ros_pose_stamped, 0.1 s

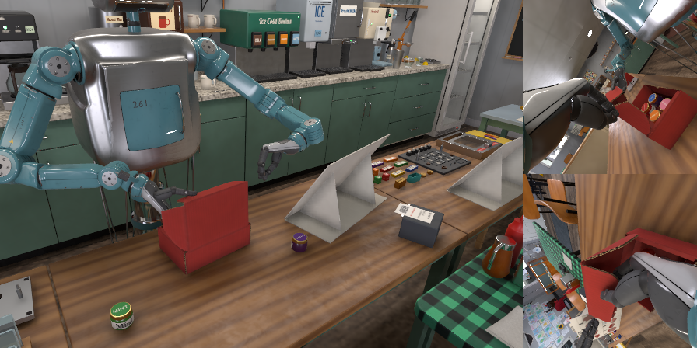R 425 -48 206, 53 82 21, 36 1 -93, 0, tips 14 39 124, 20 51 124, 4 52 123. L 455 184 214, 13 -55 -83, 25 82 -51, 0, tips 14 -47 123, 21 -52 125, 3 -48 124. Base. Camera 1191 -490 706, -67 60 -44, 66 75 4
right_pose: {position: {x: 0.4253, y: -0.0481, z: 0.2064}, orientation: {x: -0.622, y: 0.087, z: -0.331, w: 0.705}}
right_gripper: {position: 0.0000}
right_thumb: {thumb_x: 0.0144, thumb_y: 0.0393, thumb_z: 0.1237}
right_index: {index_x: 0.0202, index_y: 0.0513, index_z: 0.1240}
right_middle: {middle_x: 0.0037, middle_y: 0.0515, middle_z: 0.1234}
left_pose: {position: {x: 0.4547, y: 0.1844, z: 0.2144}, orientation: {x: 0.102, y: 0.950, z: -0.278, w: 0.099}}
left_gripper: {position: 0.0000}
left_thumb: {thumb_x: 0.0135, thumb_y: -0.0466, thumb_z: 0.1227}
left_index: {index_x: 0.0207, index_y: -0.0516, index_z: 0.1253}
left_middle: {middle_x: 0.0030, middle_y: -0.0479, middle_z: 0.1236}
base: {forward: 0.0000, left: 0.0000, turn_left: 0.000}

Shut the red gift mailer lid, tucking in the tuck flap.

right_pose: {position: {x: 0.4285, y: -0.0481, z: 0.1989}, orientation: {x: -0.616, y: 0.073, z: -0.348, w: 0.703}}
right_gripper: {position: 0.0002}
right_thumb: {thumb_x: 0.0183, thumb_y: 0.0669, thumb_z: 0.1105}
right_index: {index_x: 0.0197, index_y: 0.0386, index_z: 0.1178}
right_middle: {middle_x: 0.0045, middle_y: 0.0440, middle_z: 0.1196}
left_pose: {position: {x: 0.4549, y: 0.1846, z: 0.2139}, orientation: {x: 0.102, y: 0.950, z: -0.279, w: 0.098}}
left_gripper: {position: 0.0005}
left_thumb: {thumb_x: 0.0188, thumb_y: -0.0702, thumb_z: 0.1106}
left_index: {index_x: 0.0194, index_y: -0.0324, index_z: 0.1160}
left_middle: {middle_x: 0.0053, middle_y: -0.0420, middle_z: 0.1204}
